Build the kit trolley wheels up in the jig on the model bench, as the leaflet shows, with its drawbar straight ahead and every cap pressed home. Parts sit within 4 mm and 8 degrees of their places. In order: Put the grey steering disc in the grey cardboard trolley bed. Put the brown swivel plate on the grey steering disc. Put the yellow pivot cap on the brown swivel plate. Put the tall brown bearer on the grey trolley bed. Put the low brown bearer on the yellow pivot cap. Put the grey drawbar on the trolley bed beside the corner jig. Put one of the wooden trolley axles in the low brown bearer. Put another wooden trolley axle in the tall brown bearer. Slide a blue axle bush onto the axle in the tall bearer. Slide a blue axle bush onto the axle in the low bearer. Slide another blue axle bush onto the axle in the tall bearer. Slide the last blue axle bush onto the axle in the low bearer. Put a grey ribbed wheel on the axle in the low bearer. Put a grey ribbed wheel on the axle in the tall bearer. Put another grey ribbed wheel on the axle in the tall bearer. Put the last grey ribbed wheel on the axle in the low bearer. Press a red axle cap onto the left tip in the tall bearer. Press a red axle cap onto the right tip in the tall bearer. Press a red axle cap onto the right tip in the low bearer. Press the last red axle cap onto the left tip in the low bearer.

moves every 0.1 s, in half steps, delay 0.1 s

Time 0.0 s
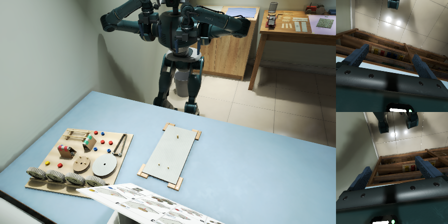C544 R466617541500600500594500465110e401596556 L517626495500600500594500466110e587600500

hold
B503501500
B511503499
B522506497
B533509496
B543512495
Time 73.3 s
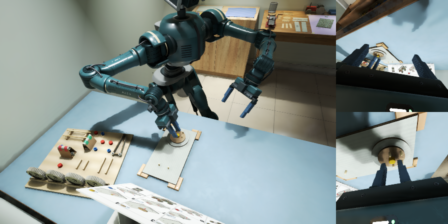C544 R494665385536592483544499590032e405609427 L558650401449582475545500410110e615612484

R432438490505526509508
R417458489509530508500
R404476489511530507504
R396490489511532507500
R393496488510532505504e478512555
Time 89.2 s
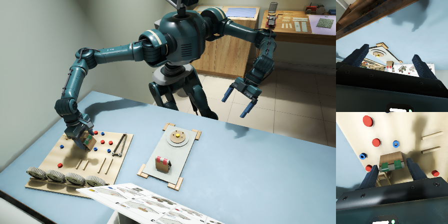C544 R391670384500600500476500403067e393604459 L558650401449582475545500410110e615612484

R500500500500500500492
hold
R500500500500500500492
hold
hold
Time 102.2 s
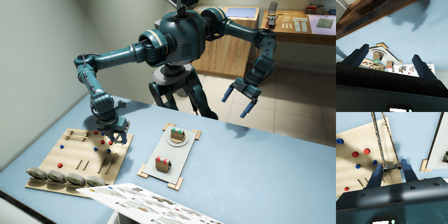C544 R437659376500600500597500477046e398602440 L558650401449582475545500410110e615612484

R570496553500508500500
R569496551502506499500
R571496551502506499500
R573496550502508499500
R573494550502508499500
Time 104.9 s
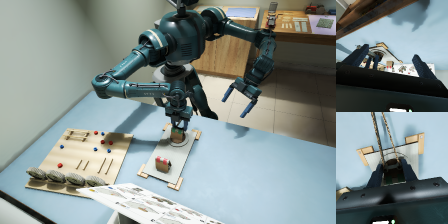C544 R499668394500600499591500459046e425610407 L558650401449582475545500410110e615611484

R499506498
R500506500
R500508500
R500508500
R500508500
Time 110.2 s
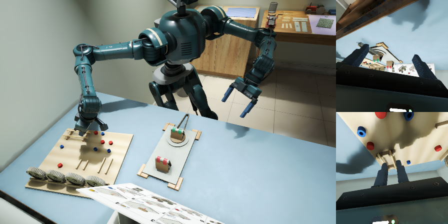C544 R384665393447584511479500402022e394598456 L558650401449582475545500410110e615611484

R496518501500500500500
hold
hold
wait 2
R500504500
R502508499
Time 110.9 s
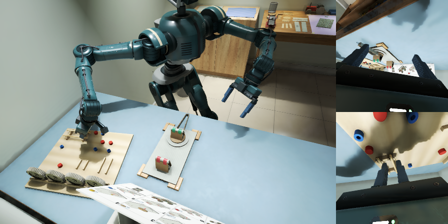C544 R384668393447584511479500402022e394598456 L558650401449582475545500410110e615611484

R502510499500498500500
R500510500
R500512500
R500512500
R500512500
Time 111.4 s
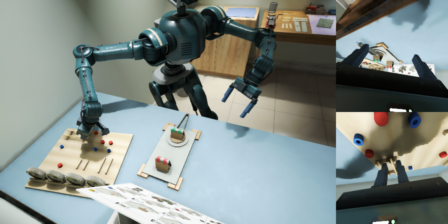C544 R384671393447584511480500402022e394598455 L558650401449582475545500410110e615611484

R500510500
R500508500
R500506500
hold
hold
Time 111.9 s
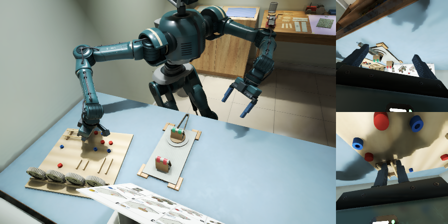C544 R384673393447584511480500402022e394598454 L558650401449582475545500410110e615611484

hold
R500500500500500500478
hold
hold
hold
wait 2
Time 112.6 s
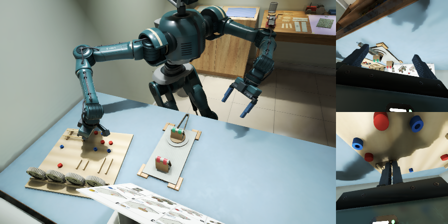C544 R384673393447584511480500402005e394598454 L558650401449582475545500410110e615611484

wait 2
R500484500
R502464499
R503442497500496500500
R504428494500490500500
R512420492500480500500
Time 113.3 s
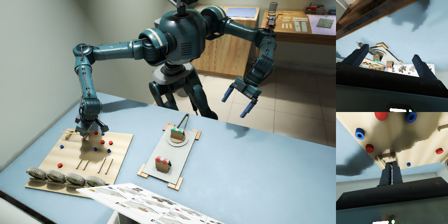C544 R385662393446584509483500401005e394597457 L558650401449582475545500410110e615611484

R520422491503472501500e497494524
R524436488503466501500
R525456486500466500500
R525478486500466500500
R523494486500466500500
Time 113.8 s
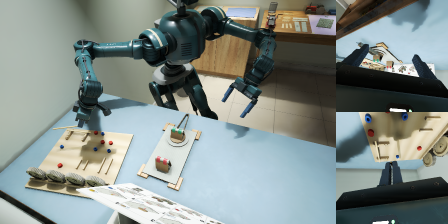C544 R391647390446584494512500401005e393595463 L558650401449582475545500410110e615611484

R523500486500466500500
R525500486500466500500
R525500486500466500500
R524500488500466500500
R524500488499466498500
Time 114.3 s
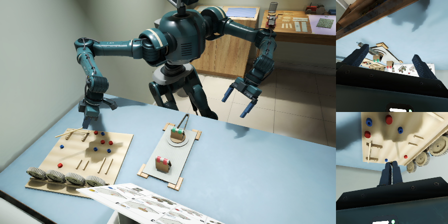C544 R397647386450584477542501409005e393594466 L558650401449582475545500410110e615611484

R525500488499466498500e499506515
R527500487500466500500
R527500487500466500500
R526500490500466500500
R526500490500466500500
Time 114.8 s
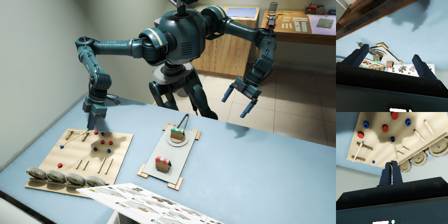C544 R404647383460584463568501427005e393595470 L558650401449582475545500410110e615611484

R526500490500466500500
R528500489499466498500
R526498490499468498500e500508513
R527498491500468500500
R529500491500466500500
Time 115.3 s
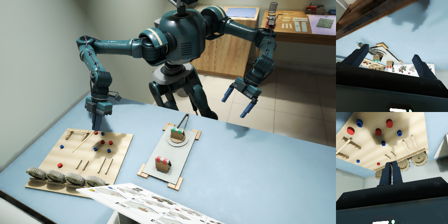C544 R411647380473584453587500451005e393595473 L558650401449582475545500410110e615611484

R529500491500466500500
R527500493500466500500
R528502497499466498500
R531504505499466498500
R535506512500466500500e500508521
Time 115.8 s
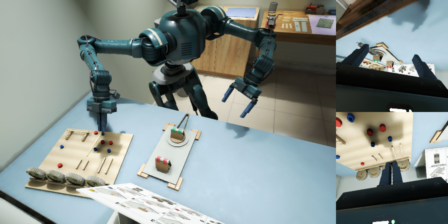C544 R418647379490584447598500480005e393595476 L558650401449582475545500410110e615611484

R537506516500466500500
R535506518500466500500
R536508520500466500500
R538508519500466500500
R538508519499466498500
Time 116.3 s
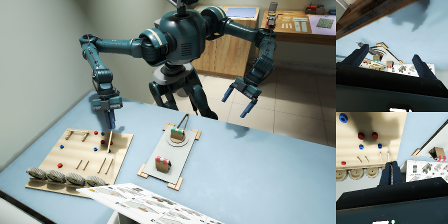C544 R428649384506584446599500512005e393596482 L558650401449582475545500410110e615611484

R536508520499466498500
R536508520500466500500e501510510
R538508519500466500500
R536508520502466499500
R536510520502466499500
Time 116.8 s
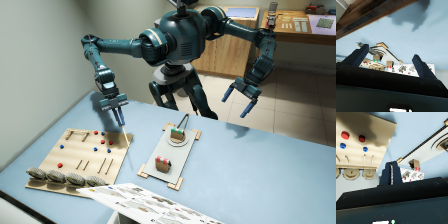C544 R438651389523584450591500542005e394598484 L558650401449582475545500410110e615611484

R536510520500466500500
R536508522500466500500
R535506523500466500500
R535508523500466500500
R535510523500466500500e498516492
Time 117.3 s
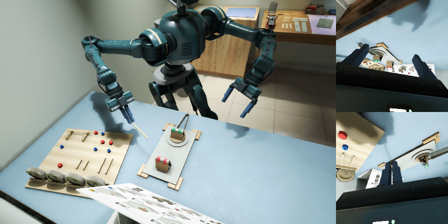C544 R447653395537584460574500568005e393600484 L558650401449582475545500410110e615611484

R535510523500466500500
R535516523500466500500
R535526523502466499500
R530530520500470500500
R524530517500476500500
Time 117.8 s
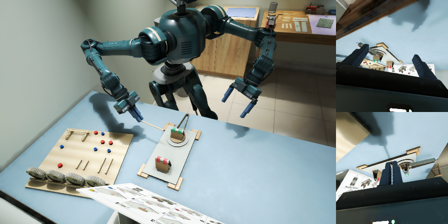C544 R456659400547584473550500587005e393603480 L558650401449582475545500410110e615610484

R517524513500482500500e498512488
R511516509500488500500
R506508504500494500500
hold
hold
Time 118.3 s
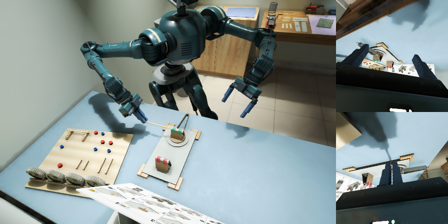C544 R459662403550584478541500591005e393605478 L558650401449582475545500410110e615611484

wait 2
R502500499
R506500498
R510500497
R510500497
R509500495
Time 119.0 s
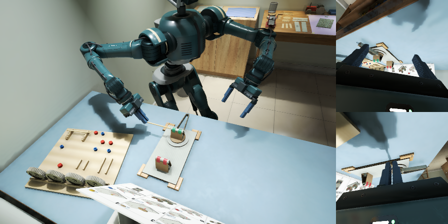C544 R461662402550584478541500591005e392604477 L558650401449582475545500410110e615611484

R509500495
R511500494
R511500496
R511498496
R511498494
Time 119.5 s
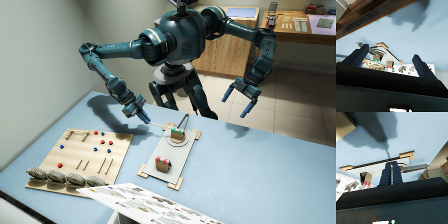C544 R463662401550584478541500591005e392604473 L558650401449582475545500410110e615611484

R511500494
R511500494
R511500494
R511500494
R511502494
